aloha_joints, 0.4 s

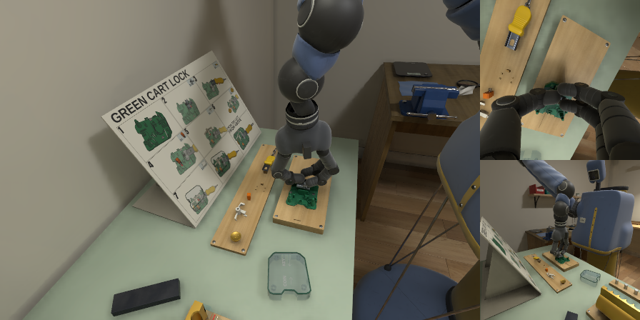R joints 129 5 -116 123 -57 29 6, 508 75 46, -8 -14 -99, -95 -29 12, 0, tips 0 -10 158, 15 5 158, -15 10 161. Torso joints 530. Camera 487 543 475, 28 -74 -62, -95 -30 -8
[2.253, 0.090, -2.016, 2.146, -1.002, 0.509, 0.111, 0.00, 0.000, -0.010, 0.158, 0.015, 0.005, 0.158, -0.015, 0.010, 0.161, 0.530]

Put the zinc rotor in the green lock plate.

[2.245, 0.083, -2.021, 2.143, -1.003, 0.503, 0.111, 0.00, 0.000, -0.006, 0.155, 0.015, 0.005, 0.158, -0.015, 0.004, 0.158, 0.530]
